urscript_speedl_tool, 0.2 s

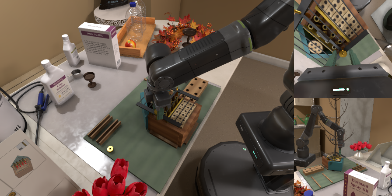R 28 513 417, 0 100 0, 28 0 -96, 40. Camera 671, -2 73 69, 100 2 0

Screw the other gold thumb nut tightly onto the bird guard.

speedl(in_tool([-0.004, -0.001, -0.051, 0.00, 0.01, -0.08]), a=5)
rq_move(162)
